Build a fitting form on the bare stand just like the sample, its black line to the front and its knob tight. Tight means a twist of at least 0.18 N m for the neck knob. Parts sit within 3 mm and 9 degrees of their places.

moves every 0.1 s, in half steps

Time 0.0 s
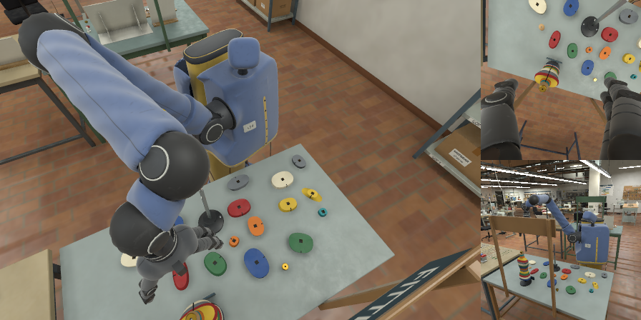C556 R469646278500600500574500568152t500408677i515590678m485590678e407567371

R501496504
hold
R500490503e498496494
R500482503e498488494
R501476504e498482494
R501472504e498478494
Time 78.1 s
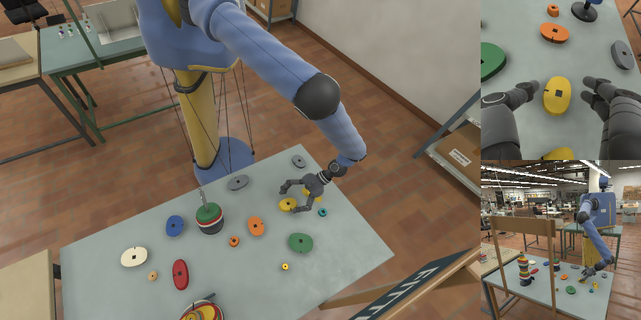C556 R558757371435573479454484587078t500449677i515550678m485550678e550606377

hold
hold
hold
hold
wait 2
R494496502
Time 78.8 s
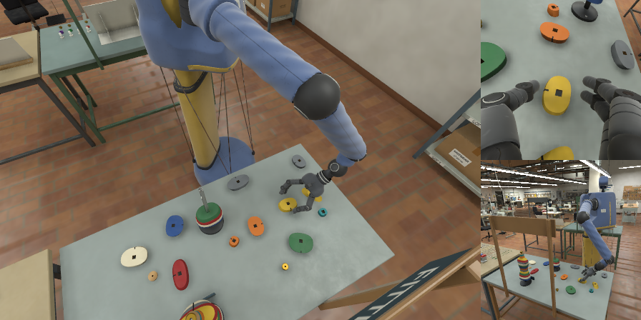C556 R558757371435573479454484587078t500449677i515550678m485550678e550606377

hold
hold
hold
R497508503
R496520501499500498500
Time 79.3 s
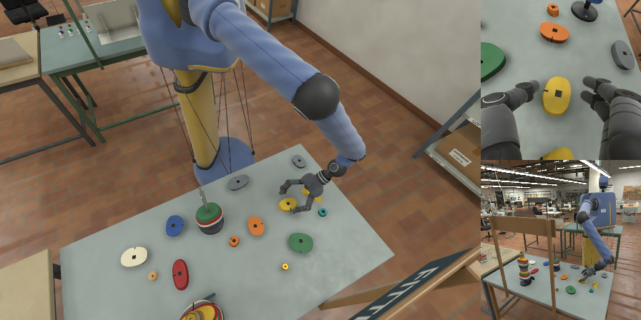C556 R557758371435573479454484587078t500449677i515550678m485550678e550607377

R496526501
R498524501
R498518504
R498508504t500504500i500496500m500496500
R498500501t500512500i500488500m500488500
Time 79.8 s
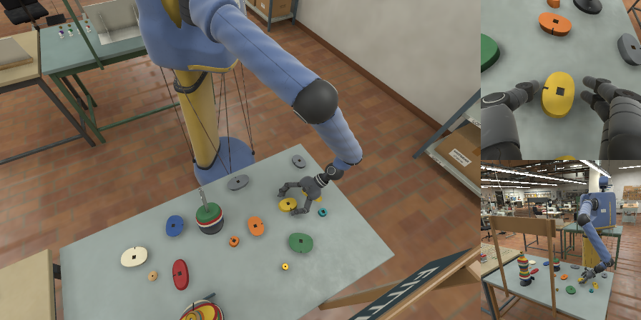C556 R557764371435573478454485587077t500449677i515549678m485549678e551612379

Rt500512500i500488500m500488500
Rt500512500i500488500m500488500
Rt500512500i500488500m500488500
Rt500504499i500498500m500497500
Rt500512496i500495498m500490497
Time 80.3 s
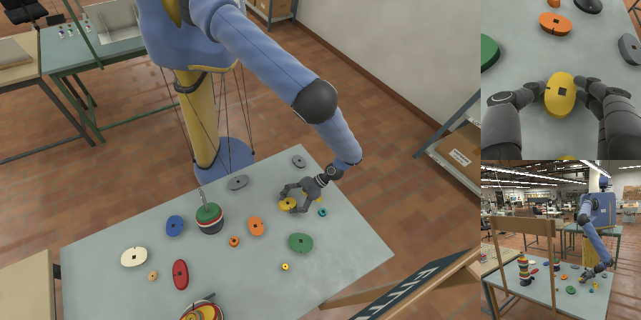C556 R557764371436573478454485587052t500462678i515532678m485540679e551612378

Rt500520493i500490496m500482495
Rt500521493i500488496m500480495
Rt500522494i500489497m500475494
R498494501m500473494
Rm500472494
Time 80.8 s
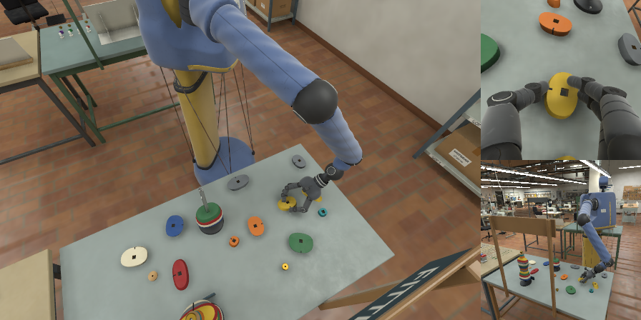C556 R557764371436573478454485587041t500467675i515519674m485543678e551612378

R498492501i500498500m500471493
R497480503
R493460504500502500500
R481428506500516500500
R468402506498532501500e448444457
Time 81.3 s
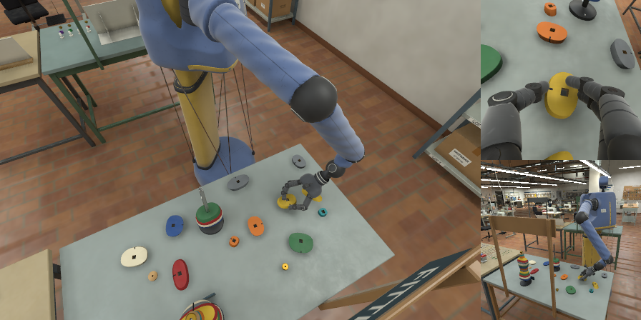C556 R555756371435574482458485590040t500467675i515517674m485543678e546605374

R459400504500548500500e432450447
R452412502501562502500e419458448
R449426499503568503500
R452434499501570502500
R449438499501570502500e393472451
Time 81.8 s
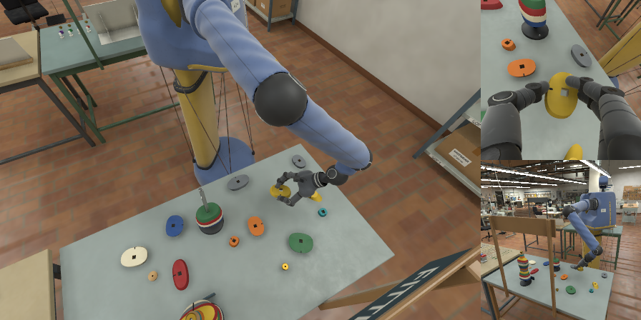C556 R543733372435574519512486598040t500467675i515517674m485543678e520592358

R448438500501568502500e390466460
R450442503503564503500e383478460
R453448503503560500500
R454454502501554502500
R454454502501552502500
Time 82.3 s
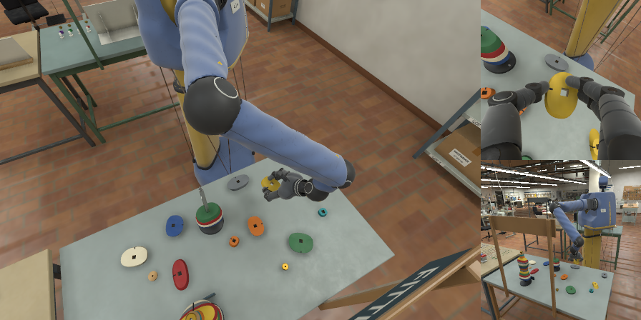C556 R530719372456574551564486575040t500467675i515517674m485543678e482587347

R457456499503550500500
R459458501503548500500
R462460501501546502500
R462460501501544502500
R462462501503544500500
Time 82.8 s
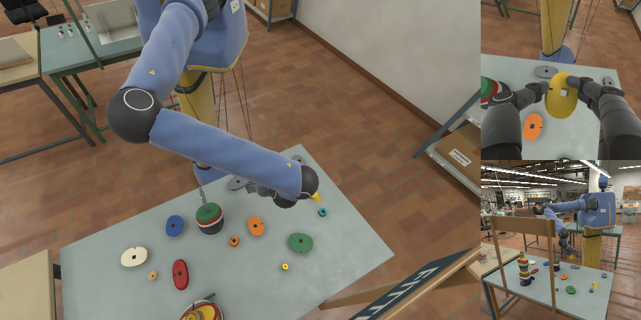C556 R520708372483574566591486539040t500467675i515517674m485543678e441593347

R462462498502546499500t500518495m500470492
R463460497502546499500e371532536
R461458497502548499500e375520541
R461454494500550500500e372510553
R462450493500554500500e371498562
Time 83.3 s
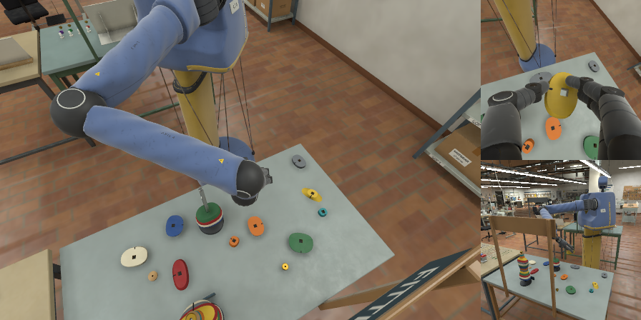C556 R511697370515574566599485495040t500467676i515517674m485543678e402600359

R458450491502556499500e371488570
R457450489502558499500e373478582
R454450486502560499500e376470589
R452448483502560499500e381458595
R444446477500558497500e391452603
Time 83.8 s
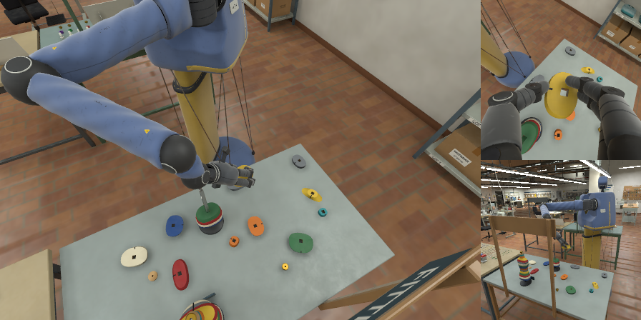C556 R499683365547574548581486443040t500467676i515517674m485542678e367593383

R431444472500554497500
R418446468500542497500
R401456463500524497500
R398470463500510500500
R410494468e482474531
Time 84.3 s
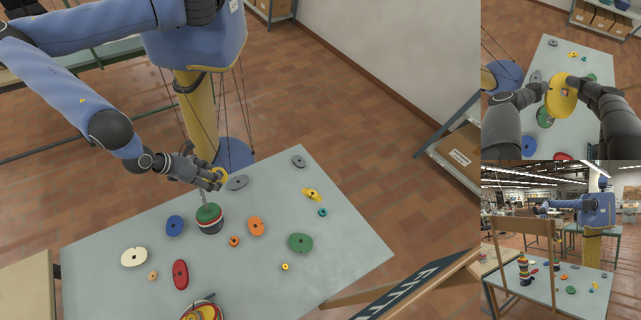C556 R475671355561573530558485420040t500467676i515517674m485542678e345586408

R434510477
R458514488
R479510497
R493504501
hold
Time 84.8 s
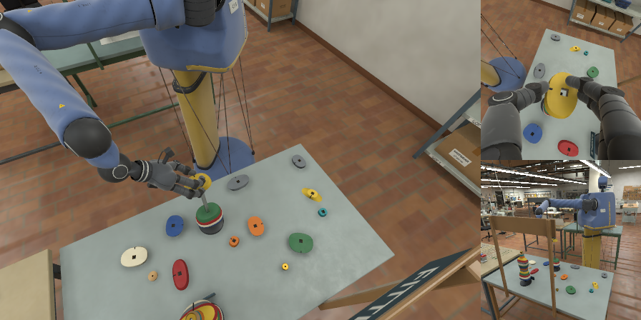C556 R463673351561573530558485420040t500467676i515517674m485542678e343583412

hold
hold
hold
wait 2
R507498502
R510498502
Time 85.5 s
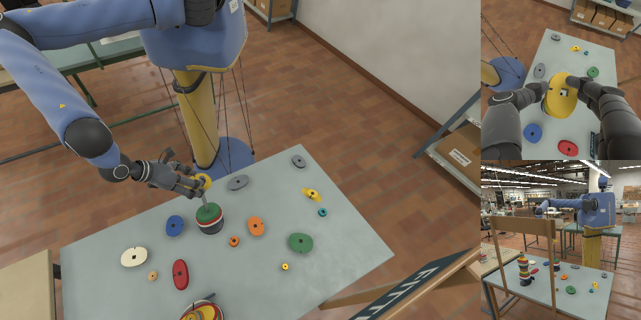C556 R464674351561573531558485420040t500467676i515517674m485542678e343583412

hold
hold
hold
R503506503499500498500
R502522506492502496500
R502532509492502496500
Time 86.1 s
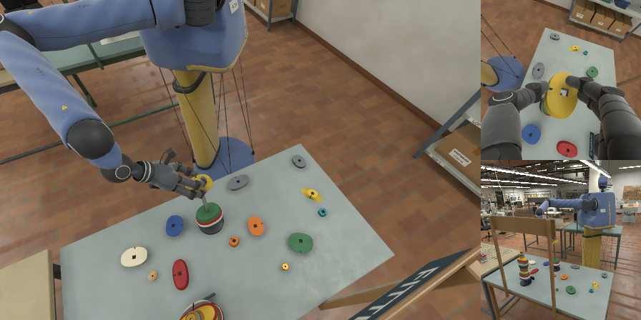C556 R464676351562573528557483420040t500467676i515517674m485542678e342585413

R502530506495502497500
R503526503
R503518500
R503514500
R503510503
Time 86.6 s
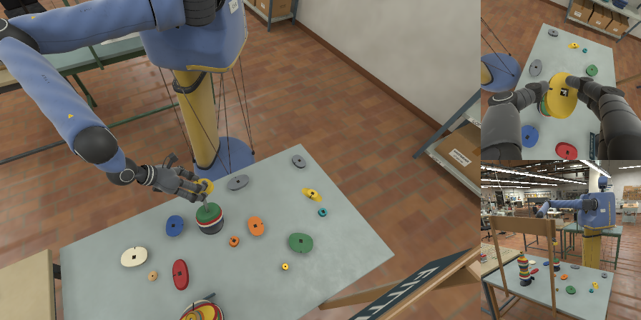C556 R464683352563573526557480420040t500467676i515517674m485542678e342588414

R503512503
R503516503
R501526502
R503538500
R504548502
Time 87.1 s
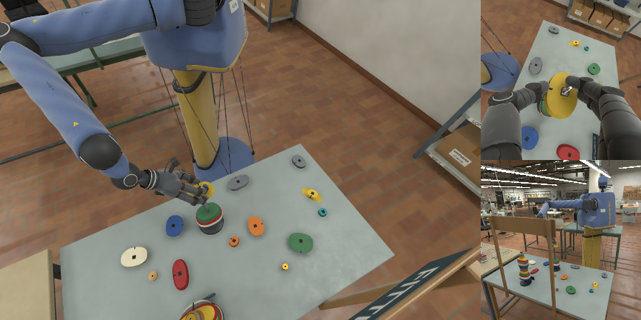C556 R464690352563573526557480420040t500467676i515517674m485542678e342590413

R504554502
R501556502i500499500m500469492
R501558502
R501558502
R503558503
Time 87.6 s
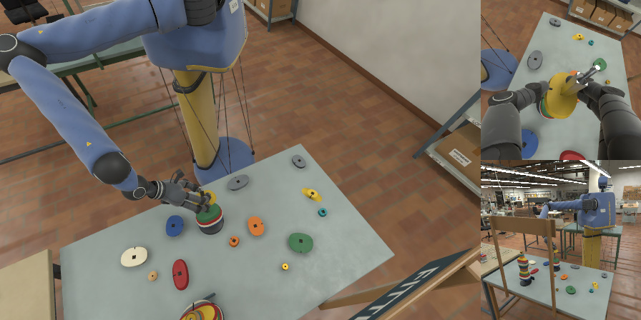C556 R464707352563573527557480420040t500467676i515518674m485542678e345596409

R501558502
R501558502
R503558503
R501556502
R501552502
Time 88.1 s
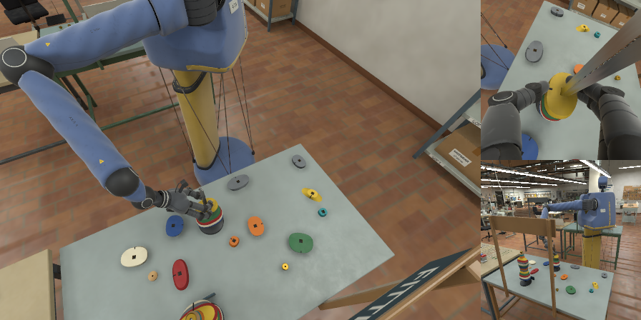C556 R464724352563573527557480420040t500467676i515518674m485542678e348602404

R501544502
R501530502
R501516502
R501504502t500510498m500482497
Rt500501500i500499500m500498500
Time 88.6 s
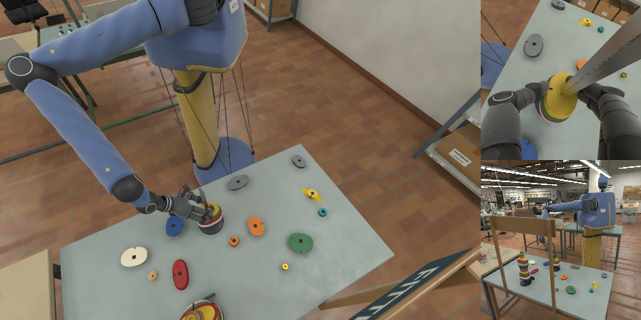C556 R464732352563573526557480420041t500467676i515518674m485542678e350605402

Rt500499500i500502500m500501500
Rt500497500i500503500m500502500
R503498503t500496500i500504500m500503500
Rt500492500i500512502m500506500
Rt500485500i500527503m500514499
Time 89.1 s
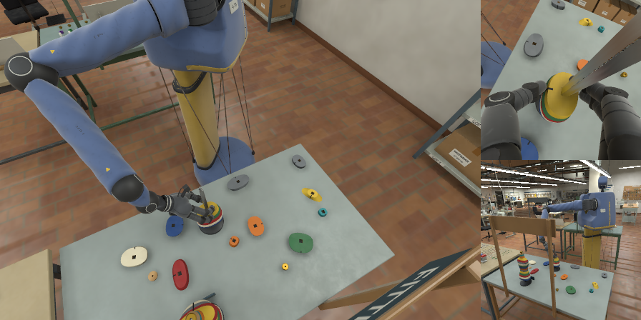C556 R464732352563573526556480420056t500460676i515527676m485549679e350605402

Rt500483500i500529503m500514499
Rm500507500
Ri500510500m500499500
Ri500504500m500495500
hold
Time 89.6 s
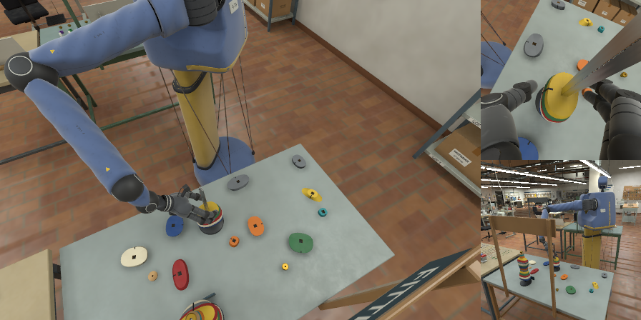C556 R464732352563573526556480420087t500445676i515552678m485556678e350605402

Ri500502500
hold
hold
R495480497
R488458492500498500500t500505500i500495500m500496500
R498424494501494502500m500495500
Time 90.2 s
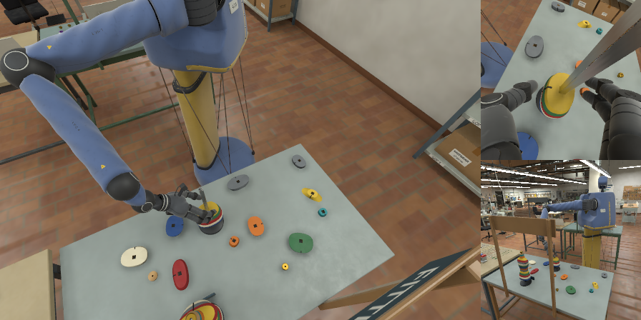C556 R462725351563573527557480421082t500447676i515552678m485553678e349602403

R513394500501490502500t500505500i500495500m500495500
R534384513498482504500t500504500i500496500m500495500e514444480
R551388530496472508500t500505500i500496500e529438460
R573400549492462515500t500502500i500498500e552432438
R590422566484454521500t500504500i500496500m500496500e572438421
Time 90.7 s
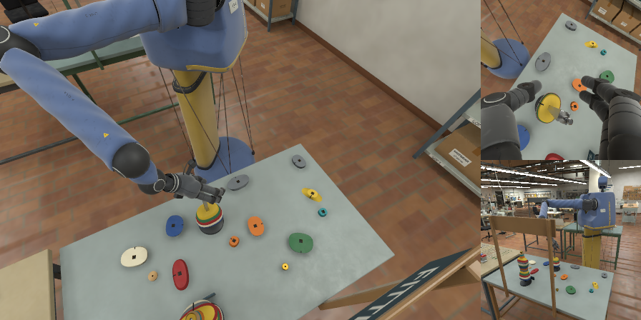C556 R474697358548580536577482438071t500453676i515546678m485547678e354584397

R600454581478450527500t500499500i500500501m500499500e589458407
R602482592474450528500i500501500e605476398
R595502587474454522500e613496402
R587514578476458518500e617514406
R585522572480460514500e620526409
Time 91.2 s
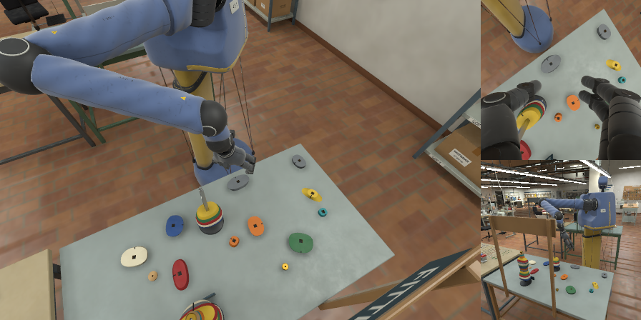C556 R499696380514595527598491480071t500452676i515547678m485546678e381580372

R585530570486460509500
R585538570493460504500
R588546573503460500500
R588552573516460500500
R587554565526462499500
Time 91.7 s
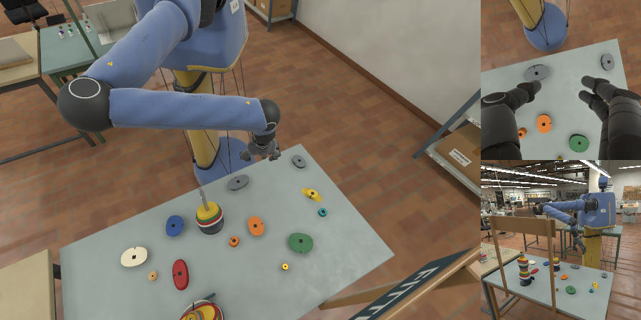C556 R523709400500594534598493519072t500452676i515547678m485546678e419590352

R583554558531466500500
R578550552533470501500
R571548547532472504500
R567546545528474505500e638550490
R566546544522474508500
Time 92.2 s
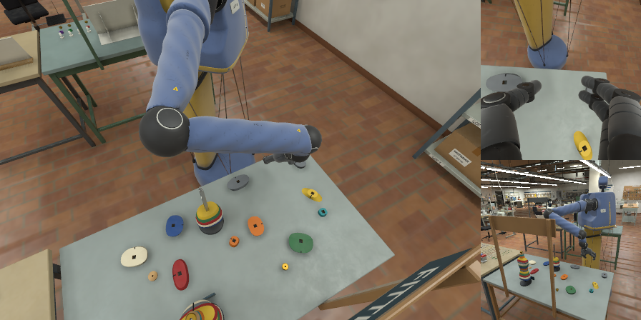C556 R544723414483580557589488544072t500452676i515547678m485546678e458604346

R567546543516474507500
R568552547514476507500
R572556551508478506500
R576562553503482503500
R581570552500488500500e628548543
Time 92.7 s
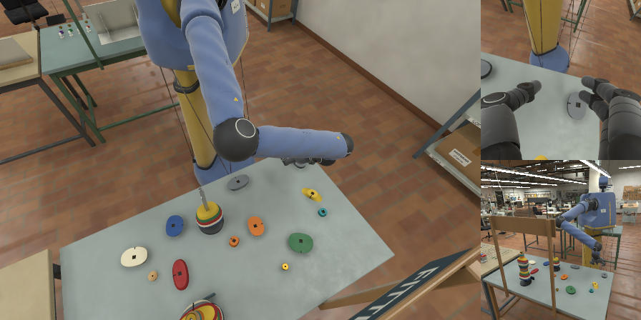C556 R565740427466572560579487560072t500452676i515547678m485546678e497620353

R578572546499492498500e612546546
R568566537
R549558527
R527542514
R510524505
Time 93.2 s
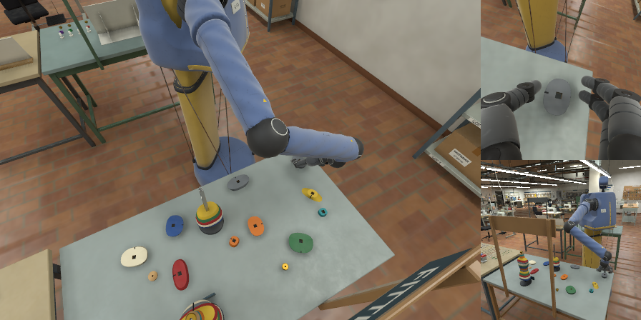C556 R579756434464572559577487562072t500452676i515547678m485546678e519631363

R501510502
hold
hold
hold
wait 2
R497496503
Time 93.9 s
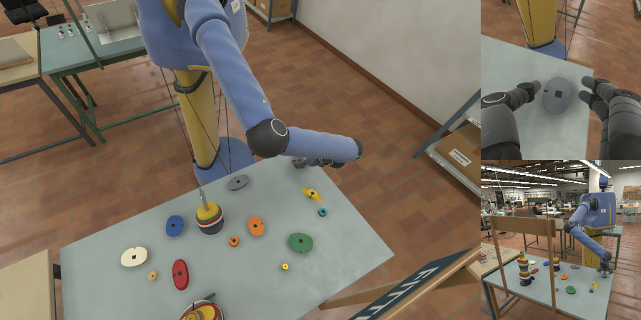C556 R579757434465573559577487562072t500452676i515547678m485546678e519632364

R494496502
R494496502
R496496501
hold
hold
hold
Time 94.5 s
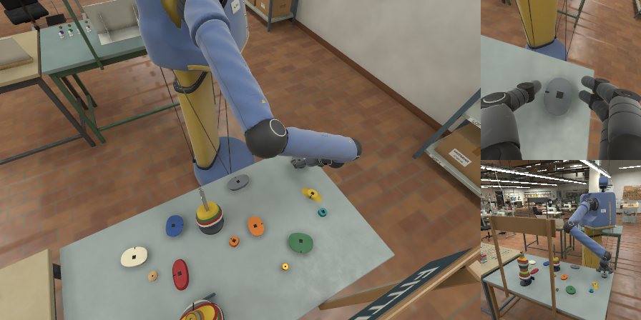C556 R578757434465573559578487562072t500452676i515547678m485546678e519632363

R501510502
R503524500498502501500
R500526500
R500522503
R497516503
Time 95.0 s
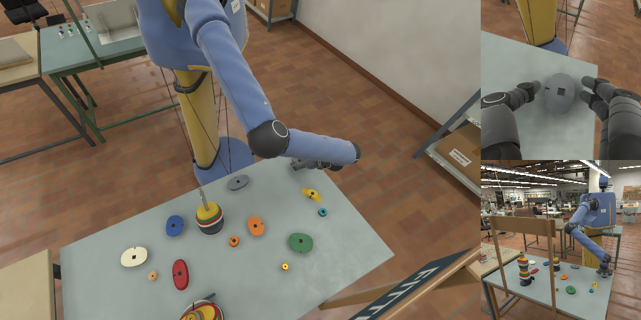C556 R579763434465573559578488561072t500452676i515547678m485546678e520635365

R497510503t500504500i500496500m500496500
Rt500512500i500488500m500488500
Ri500488500m500488500
Rt500511500i500488500m500488500
Rt500501500i500501500m500499500
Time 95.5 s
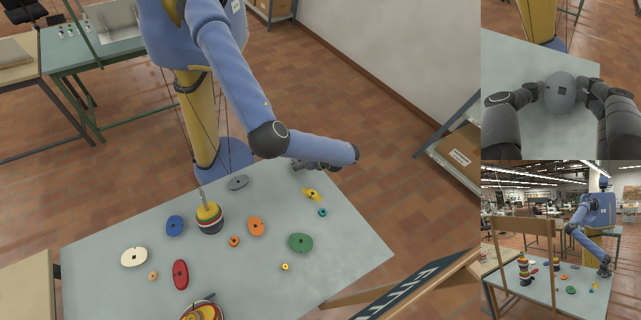C556 R579764434465573559578488561053t500461677i515535678m485539679e521636366

Rt500506499i500499500m500494499
Rt500512497i500495498m500489497
Rt500516496i500490498m500486497
Rm500485496
Rt500515497i500494499m500481496
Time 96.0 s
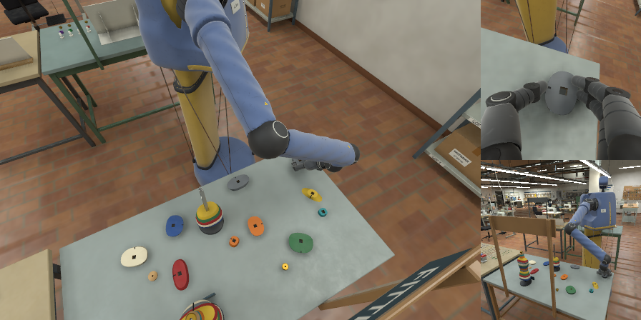C556 R579764434465573559578488561047t500464676i515527676m485541679e521636366

R500494503i500496499m500480496
Rm500479496
R497492503
R494480500
R488462492
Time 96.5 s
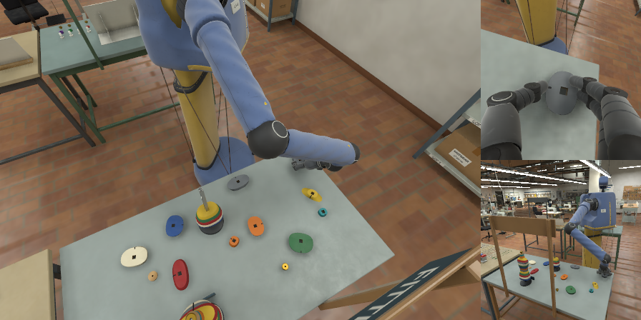C556 R578762434465573559578488561045t500465676i515524675m485541679e520635365

R471436478e467462473
R451414463e445442460
R437404451
R427408444
R423414442501506502500
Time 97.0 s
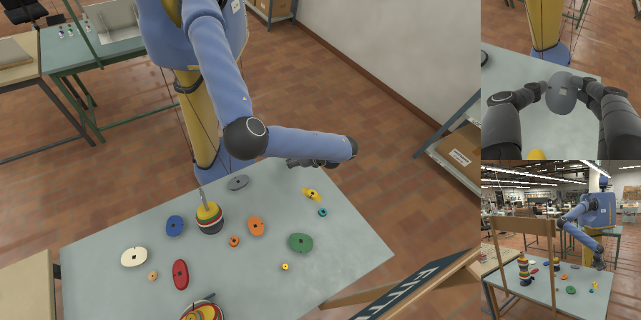C556 R565741422466574558578488561045t500465676i515524675m485541679e501620354

R420418442501512502500
R424428447503522503500e382444472
R429436453503530503500e377446478
R433438455501534502500
R434438453500538500500
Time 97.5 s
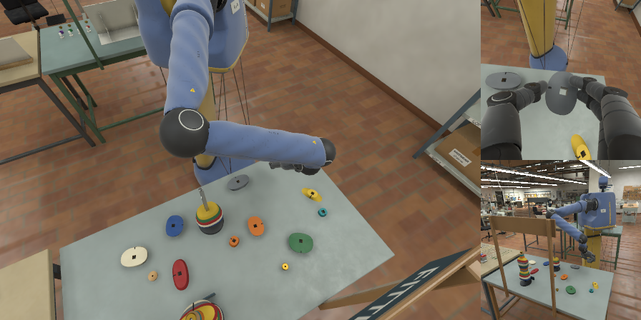C556 R545721407480574565590488541045t500465676i515523675m485541679e464605346

R436440455503540500500
R438440455503542500500
R438442458500542500500
R438444461502542499500
R437444459503542500500
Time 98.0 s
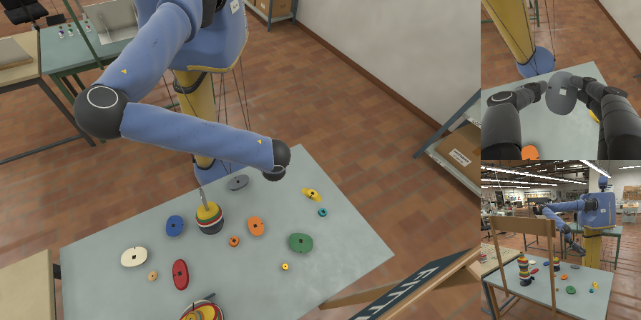C556 R528706394508573567599487502045t500465676i515523675m485541679e422592351

R433442455501544502500
R433440455500544500500e361468562
R432442460502542499500e369470569
R431444462502544499500e379460576
R427444460502544499500e387444583
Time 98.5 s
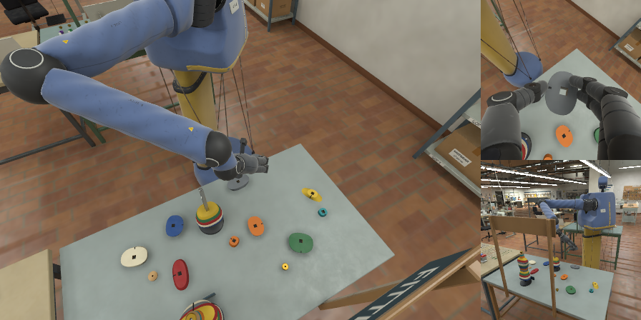C556 R510690381534573559591488461045t500465676i515523675m485541679e385581369

R424442457500546500500e389444591
R420444458500546500500
R413444453500546497500
R409450451500542497500
R404462445500532500500
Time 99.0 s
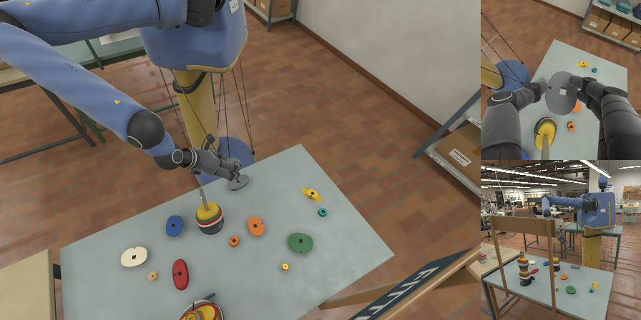C556 R487675367557573538566487426045t500465676i515523675m485541679e354570399

R403476438500522500500
R414492439e479484531
R429502447501502502500
R453506463
R476506481
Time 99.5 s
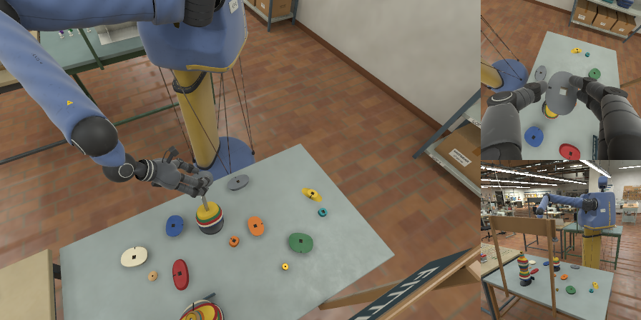C556 R465673352560573533558488420045t500465676i515523675m485541679e348565408

R492504494
hold
hold
hold
hold
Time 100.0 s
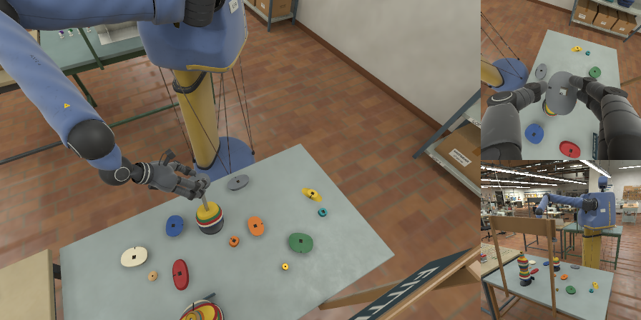C556 R463674351560573533559488420045t500465676i515523675m485541679e348565408

hold
hold
R507498502
R510498502
hold
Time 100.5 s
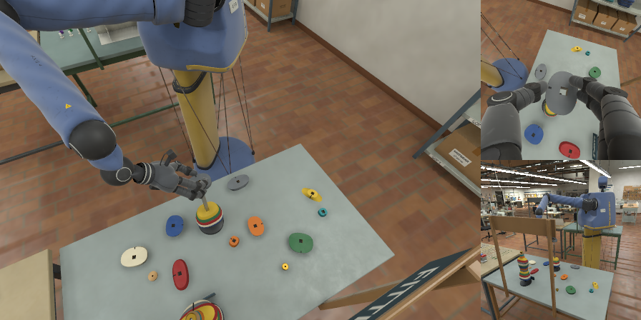C556 R464674351560573533559488420045t500465676i515523675m485541679e349565407

hold
hold
R500508503496500498500
R498524504495500497500
R498530504
R500528503499500498500
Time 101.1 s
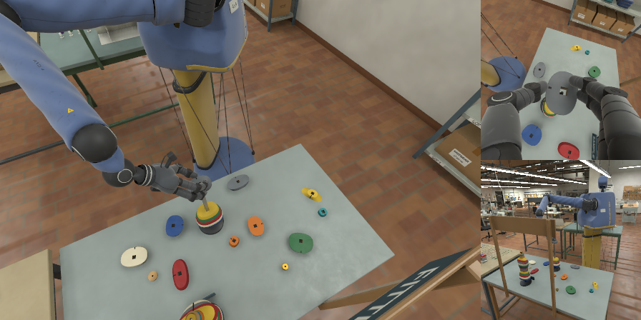C556 R464679351561573531559485420045t500465676i515523675m485541679e348567408

R503522500
R504518502
R503512503
R503510503
R503514503
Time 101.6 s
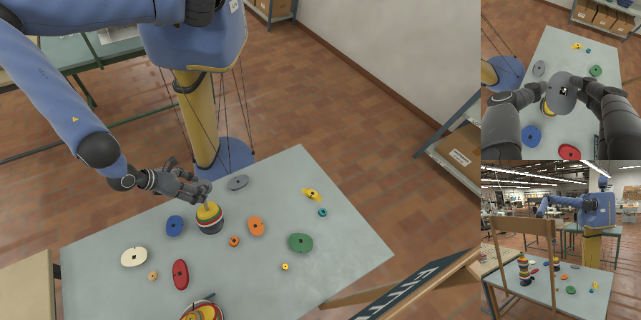C556 R464684351561573531558485420045t500465676i515523675m485541679e348569406

R503518503
R503530500
R503546500
R503564503
R501578502
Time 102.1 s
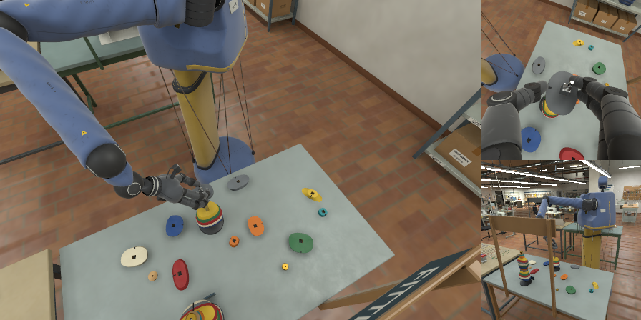C556 R464696351561572531559485420045t500465676i515523675m485541679e351574403

R501586502
R504586502
R501584502
R501578502
R503562503
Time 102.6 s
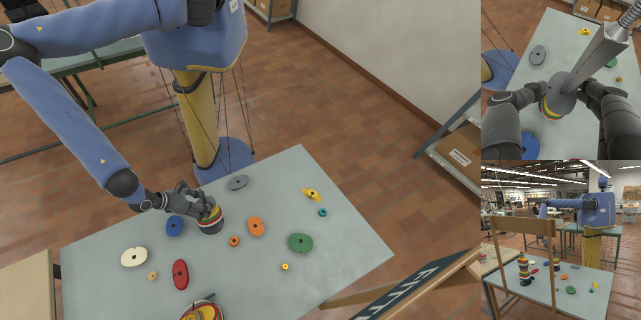C556 R464720351562572532559485420045t500465676i515523675m485541679e356584394

R501544502
R501524502500500500500
R501510502t500512497m500481496
R501502502t500505499m500491499
Rt500499500m500501500
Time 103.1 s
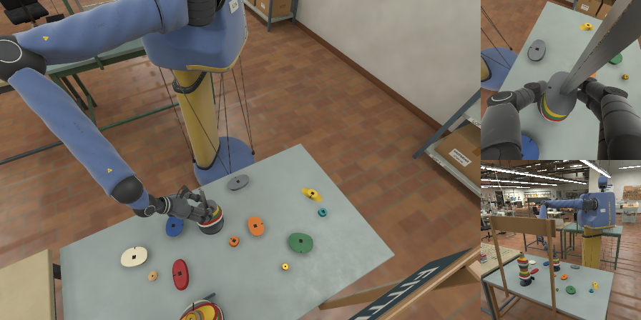C556 R464727351562572532559485420045t500464676i515523675m485541679e358588392

Rt500498500i500502500m500502500
Rt500497500i500504500m500503500
R503498503t500497500i500505500m500503500
Rt500491500i500516502m500508500
Rt500488500i500521502m500510499
